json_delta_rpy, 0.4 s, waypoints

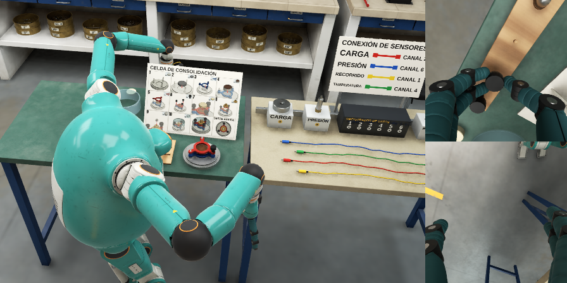R 297 -383 162, 0 0 -100, 0 100 0, 126, tips 0 -75 146, 12 74 147, -12 74 147. L 395 589 44, 0 1 -100, 0 -100 -1, 17, tips 0 18 146, 12 -17 147, -12 -16 147. Base. Camera -185 -1083 1260, 34 67 -66, 91 -42 4

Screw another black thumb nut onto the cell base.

{"right": {"position": {"x": 0.0, "y": 0.0, "z": -0.1}, "index": {"index_x": 0.0, "index_y": -0.1, "index_z": 0.0}, "middle": {"middle_x": 0.0, "middle_y": -0.1, "middle_z": 0.0}}, "left": {"position": {"x": 1.0, "y": -0.1, "z": 12.9}, "grip": 0.01, "thumb": {"thumb_x": 0.0, "thumb_y": -6.9, "thumb_z": -2.1}, "index": {"index_x": 0.0, "index_y": 8.0, "index_z": -3.0}, "middle": {"middle_x": 0.0, "middle_y": 5.0, "middle_z": -2.0}}, "base": {"forward": -0.1, "left": -0.1, "turn_left": 0.0}}
